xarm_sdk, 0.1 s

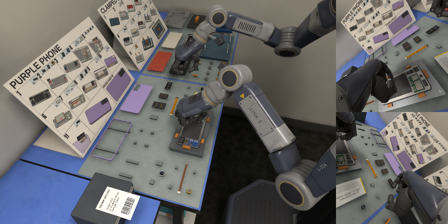R 531 -228 68, 0 0 -100, 84 55 0, 9, tips 17 30 107, 18 65 108, 7 43 74, -10 40 66, -21 39 60. L 456 8 48, 0 0 -100, -99 -13 0, 0, tips 18 -38 106, 19 -55 108, 7 -42 70, -10 -41 61, -22 -40 55. Base. Camera 346 537 636, 23 -67 -71, -95 -30 -3
right.set_servo_cartesian([530.8, -227.5, 67.8, -179.9, -0.3, 123.2])
right.set_gripper_position(84)
right.move_thumb(17.3, 29.7, 106.5)
right.move_index(17.7, 64.8, 108.0)
right.move_middle(6.5, 43.4, 74.1)
right.move_ring(-9.9, 40.4, 66.2)
right.move_little(-20.9, 38.6, 59.5)
left.set_servo_cartesian([455.9, 8.1, 48.3, 179.9, 0.0, -82.4])
left.set_gripper_position(0)
left.move_thumb(17.5, -37.9, 106.4)
left.move_index(18.8, -55.4, 107.6)
left.move_middle(6.8, -42.2, 70.0)
left.move_ring(-10.1, -40.9, 61.5)
left.move_little(-21.8, -40.1, 55.2)
base.move(0.0, 0.0, 0.0)

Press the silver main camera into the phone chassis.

right.set_servo_cartesian([530.7, -227.4, 67.6, -179.9, -0.3, 123.2])
right.set_gripper_position(85)
right.move_thumb(17.2, 30.2, 106.5)
right.move_index(17.4, 64.9, 108.0)
right.move_middle(6.5, 43.4, 74.2)
right.move_ring(-10.0, 40.5, 65.8)
right.move_little(-21.4, 38.8, 58.7)
left.set_servo_cartesian([464.9, 49.1, 50.9, 179.9, 0.0, -78.0])
left.set_gripper_position(24)
left.move_thumb(17.5, -33.8, 106.1)
left.move_index(18.1, -60.0, 107.3)
left.move_middle(5.8, -43.9, 73.6)
left.move_ring(-10.3, -41.0, 63.0)
left.move_little(-21.6, -39.8, 56.4)
base.move(0.1, 0.1, 0.0)
